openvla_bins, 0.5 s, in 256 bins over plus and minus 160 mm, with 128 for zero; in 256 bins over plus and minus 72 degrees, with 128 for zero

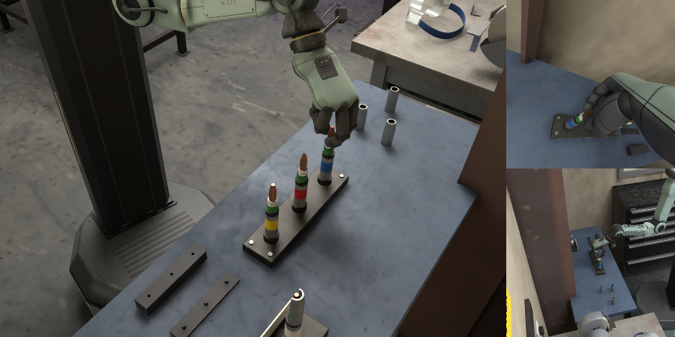R 148 -70 942, 0 72 70, 45 62 -64, 11, tips 20 41 148, 32 70 149, 8 72 149, -13 50 68. Base. Camera 767, 0 -71 -70

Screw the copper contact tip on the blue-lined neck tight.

127 129 128 129 85 86 22 128 128 128 128 128 128 128 128 128 128 128 128 128 128 128
